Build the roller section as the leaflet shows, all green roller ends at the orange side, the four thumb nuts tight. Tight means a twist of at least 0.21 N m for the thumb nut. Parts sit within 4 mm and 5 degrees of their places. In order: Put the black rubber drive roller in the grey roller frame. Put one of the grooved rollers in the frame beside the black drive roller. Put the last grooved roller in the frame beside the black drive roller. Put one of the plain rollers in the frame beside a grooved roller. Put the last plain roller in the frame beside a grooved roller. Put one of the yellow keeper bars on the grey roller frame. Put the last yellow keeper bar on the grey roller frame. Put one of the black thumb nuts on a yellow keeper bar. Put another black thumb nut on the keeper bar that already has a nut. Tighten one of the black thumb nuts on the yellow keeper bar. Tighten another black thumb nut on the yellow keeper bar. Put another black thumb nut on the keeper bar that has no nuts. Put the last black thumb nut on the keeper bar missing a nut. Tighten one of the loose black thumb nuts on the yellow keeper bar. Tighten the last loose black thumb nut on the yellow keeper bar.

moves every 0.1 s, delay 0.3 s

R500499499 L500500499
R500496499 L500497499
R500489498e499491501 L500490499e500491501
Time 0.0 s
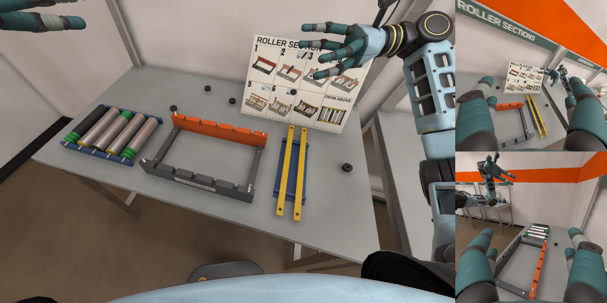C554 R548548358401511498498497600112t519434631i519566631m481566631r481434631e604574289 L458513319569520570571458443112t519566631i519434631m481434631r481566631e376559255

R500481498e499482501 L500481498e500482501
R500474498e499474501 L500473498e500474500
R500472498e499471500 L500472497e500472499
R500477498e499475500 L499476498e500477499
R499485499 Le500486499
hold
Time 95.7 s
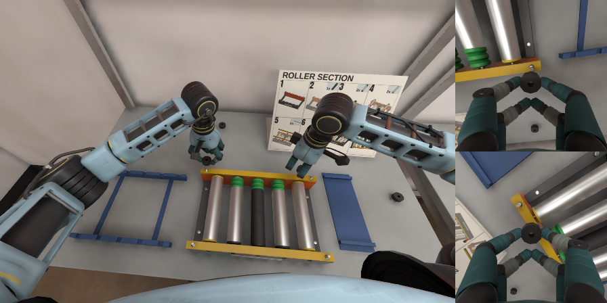C554 R555619324499600502459502409024t519481631i519521631m481507627r481494627e617563277 L484621337500600500403500524024t518519631i519479631m481493626r481507626e424580291

hold
hold
R500500499
hold
hold
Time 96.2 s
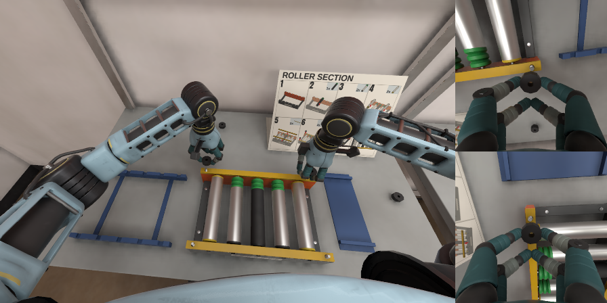C554 R560621323500600500489500401024t519481631i519521631m481507627r481494627e619561274 L484621337500600500403500524024t518519631i519479631m481493626r481507626e424580291

hold
R502500498 L499500497
R504501498 L498501495
R505502498 L497502493
R506502498 L497502492i500520493
R506502498 L497503492
R506502498 L497503493
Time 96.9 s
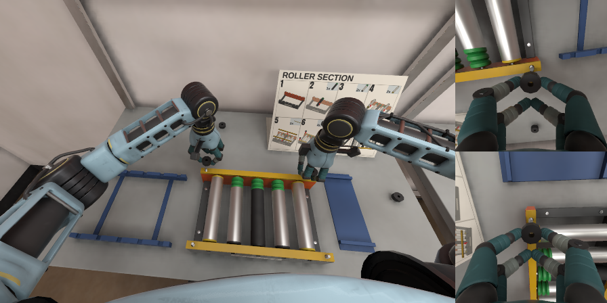C554 R561622322500600500489500401024t519481631i519521631m481507627r481494627e619561273 L484621336500600500403500524024t518519631i519479631m481493626r481507626e423581291

R504503499 L498504495
R502505499 L498505497
R501506499 L499507498
R500507499 L499507499
R499507499 L499507499
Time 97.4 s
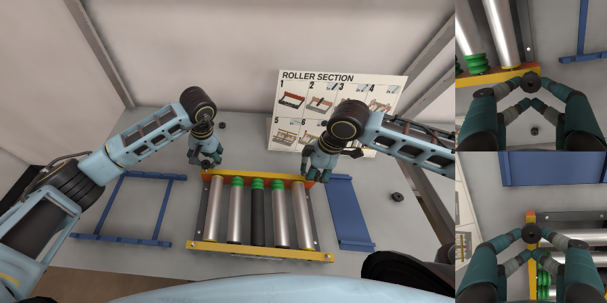C554 R563623322500600500489500401024t519481631i519521631m481507627r481494627e620560271 L483623334500600500403500524024t518519631i519479631m481493626r481507626e422582290

R499507499 L499506499
L499505498
R499499499 L499499499
hold
hold
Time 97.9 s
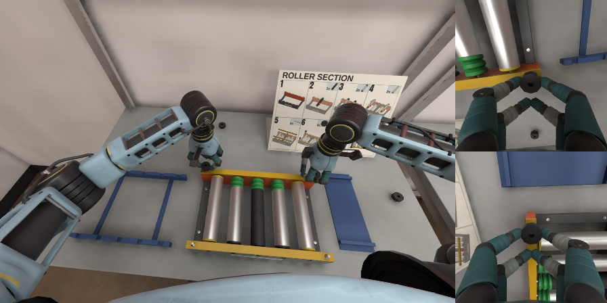C554 R564625323500600500489500401024t519481630i519521631m481507627r481494627e620561272 L483626334500600500403500524024t518519631i519479631m481493626r481507626e422583290

hold
hold
hold
R499495499 L499499499
R499491499
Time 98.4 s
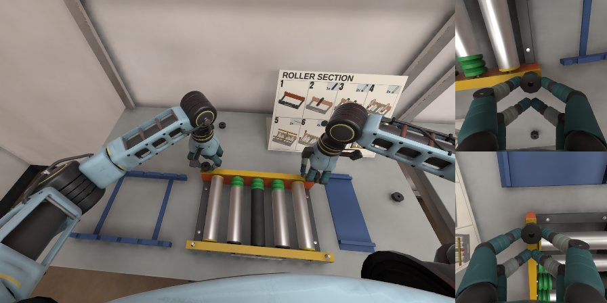C554 R564625322500600500489500401024t519481630i519521631m481507627r481494627e620560271 L483625334500600500403500524024t518519631i519479631m481493626r481507626e422583290

R499490499
hold
hold
hold
hold
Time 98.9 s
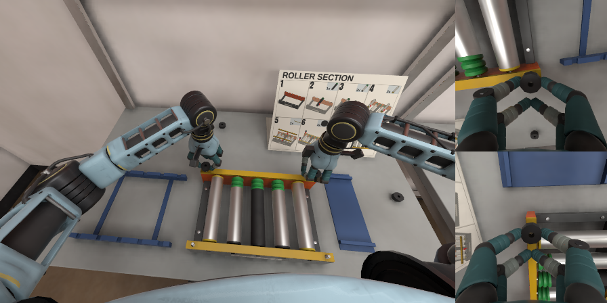C554 R564623322500600500489500401024t519480630i519521631m481507627r481494627e620560271 L483625334500600500403500524024t518519631i519479631m481493626r481507626e422583289

hold
hold
hold
hold
R498499499 Lt501489497i500520492
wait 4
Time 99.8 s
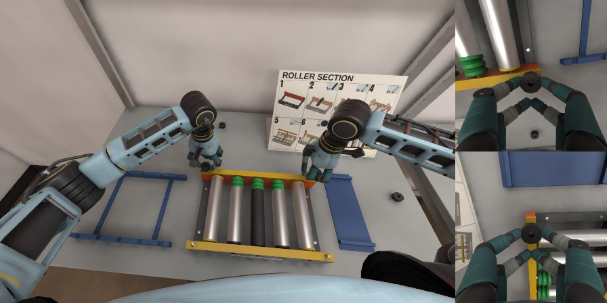C554 R563622322500600500489500401024t519480630i519521631m481507627r481494627e620560271 L483625334500600500403500524024t519520631i519480631m481493626r481507626e422583289

R499500499 L499500499
R499502499 L498502499
R498504499 L498503499
R499505499
R499506499
R499506499
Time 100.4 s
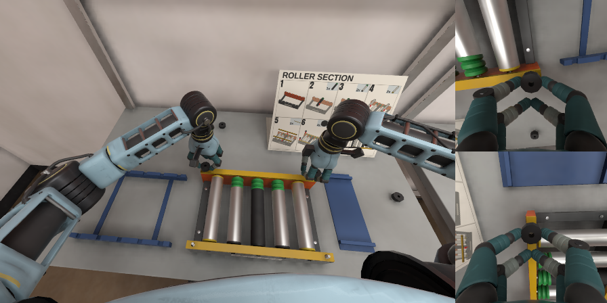C554 R563623322500600500489500401024t519480630i519521631m481507627r481494627e620560271 L483626334500600500403500524024t519520631i519480631m481493626r481507626e422583289

R499506499
R499505499
R499504499
hold
hold
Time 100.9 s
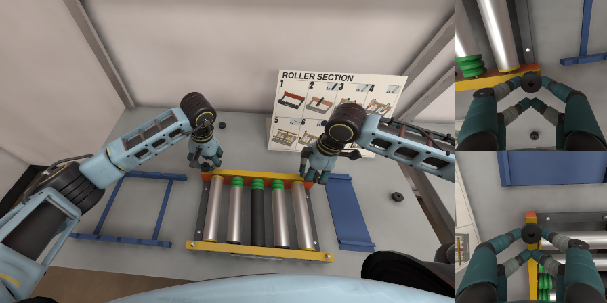C554 R563626322500600500489500401024t519480630i519521631m481507627r481494627e620561272 L483626334500600500403500524024t519520631i519480631m481493626r481507626e421583289

hold
R499499499
Lt499488496i501519493
Li501519493
R499499500500506500500t500518494i500472487m500487494r500512494 L499499498500506500500t499482493i501527487m500511494r500489494
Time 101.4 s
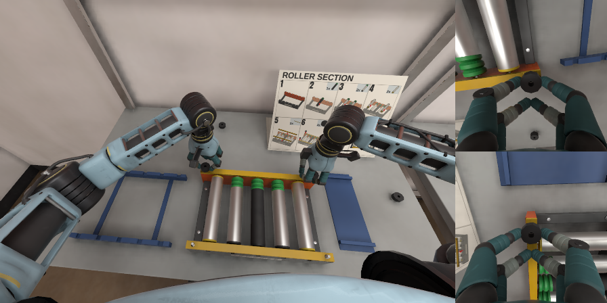C554 R563626322500600500489500401024t519480630i519520631m481507627r481494627e620561272 L483626334500600500403500524024t519520631i519480631m481493626r481507626e421583289

R500499502500518500500t500523490i500465481m500480488r500519488 L501499498500518500500t500479491i501532483m500516491r500484491
R501499504500536500500t500524490i500464480r500520488 L504499497500535500500t500477491i501534483m500517491r500483491
R502499506500554500500 L506500495500553500500i501534482
R504499507500568500500t500522491i500465481m500482489r500518489 L507500493500566500500i501535482r500484491
R507499507500576500500 L507499490500574500500t500478491i501534482
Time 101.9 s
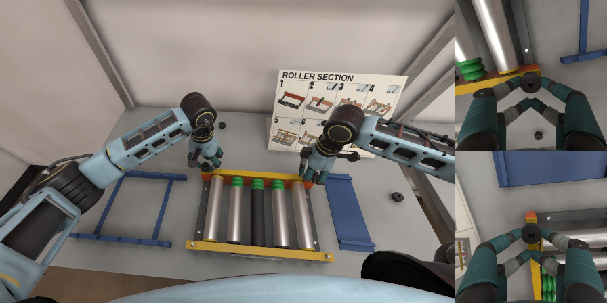C554 R563626323500600500468500405023t519481630i519520631m481505626r481495626e619562272 L484626334500600500410500544023t518519631i519480631m481495626r481505626e421582290

R509499506500579500500i500466482m500483490r500517490 L505499489500576499500t500479491i501533483m500515491r500485491
R510499504500580500500 L503498488500577499500t500480492i501532484m500514492r500486492
R510499501500580500500t500521492i500467483m500484491r500516491 L500498487500578500500i501532485r500487493
R511499499500580500500 L498498487500578500500t500481493i501531485m500513493
R510499496500580500500 L496498488500578500500i501531485
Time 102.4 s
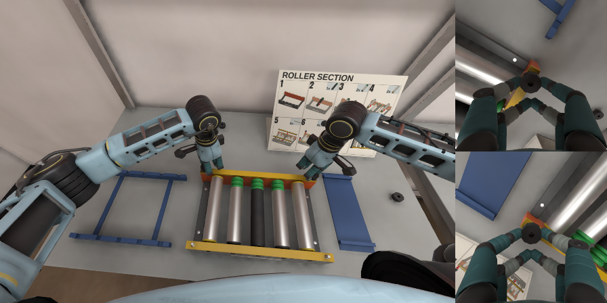C554 R566626326500600500405500467023t519481630i519520631m481505626r481495626e619562271 L486626330500600500477500597023t518519631i519480631m481495626r481505626e420577291

R510499494500580500500 L493499488500577500500i501531485m500512493r500488493
R508499492500580500500t500520492i500468484m500485491r500515491 L491499490500577500500i501530486
R507500490500581500500i500469484 L490499491500578500500t500482493i501530486m500512494r500488494
R505500489500581500500i500469485m500486492r500515492 L489498494500578500500i501529486m500511494r500489494
R502499488500581500500 L488499496500578500500i501529486
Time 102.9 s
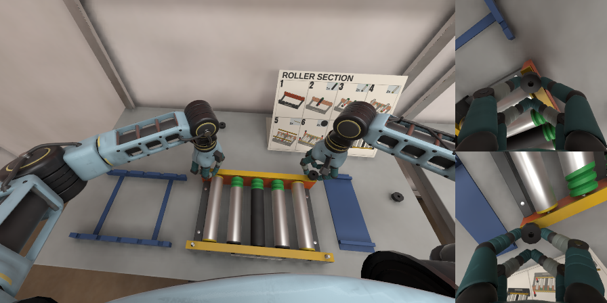C554 R571626325500600500427500568023t518480631i519520631m481505626r481495626e621560268 L485626326500600500573499568023t518519631i519480631m481494626r481505626e416573292

R500499488500580500500 L487499499500578500500i501528487
R497499488500580500500 L487499501500578500500i501528487
R495500488500580500500 L488498503500578500500i501528487
R492500490500581500500 L489499505500577500500i501528487
R490500491500581500500e500499502 L491498507500577500500i501528487
